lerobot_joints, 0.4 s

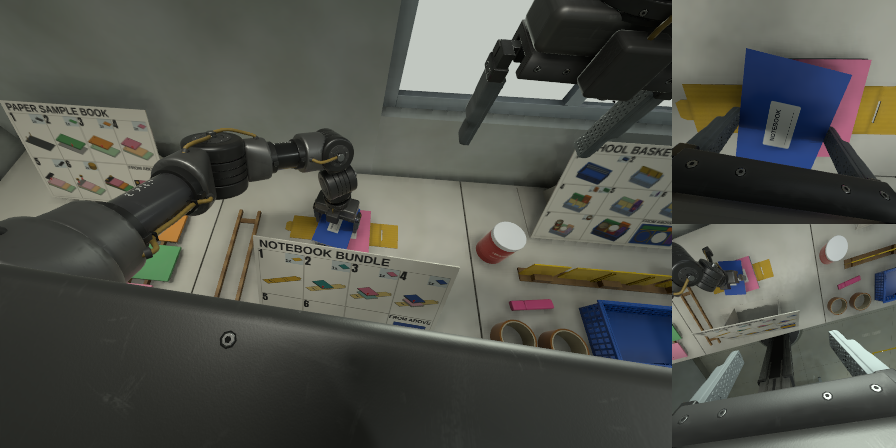R joints 133 27 -84 128 -84 45 -164, 355 -154 572, 0 0 -100, 0 -100 0, 110. L joints 60 5 -89 64 -74 -26 134, 502 65 52, 0 1 -100, -18 -98 0, 104. Torso joints 866. Base. Head 9 62. Camera 114 10 782, 46 7 -88, 15 -99 0
{"right_j1.pos": 132.7, "right_j2.pos": 26.7, "right_j3.pos": -84.3, "right_j4.pos": 128.0, "right_j5.pos": -83.6, "right_j6.pos": 45.0, "right_j7.pos": -164.0, "right_grip.pos": 100, "left_j1.pos": 60.1, "left_j2.pos": 5.3, "left_j3.pos": -89.1, "left_j4.pos": 63.6, "left_j5.pos": -74.2, "left_j6.pos": -25.6, "left_j7.pos": 134.0, "left_grip.pos": 95, "t1.pos": 865.6, "forward.pos": 0.0, "left.pos": 0.0, "turn_left.pos": 0.0, "pan.pos": 8.5, "tilt.pos": 62.0}

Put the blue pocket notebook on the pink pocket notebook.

{"right_j1.pos": 132.7, "right_j2.pos": 26.6, "right_j3.pos": -84.3, "right_j4.pos": 128.0, "right_j5.pos": -83.6, "right_j6.pos": 45.0, "right_j7.pos": -163.9, "right_grip.pos": 100, "left_j1.pos": 58.7, "left_j2.pos": -0.9, "left_j3.pos": -87.6, "left_j4.pos": 55.3, "left_j5.pos": -73.3, "left_j6.pos": -27.3, "left_j7.pos": 141.0, "left_grip.pos": 88, "t1.pos": 865.7, "forward.pos": -0.1, "left.pos": 0.0, "turn_left.pos": 0.0, "pan.pos": 8.5, "tilt.pos": 62.0}
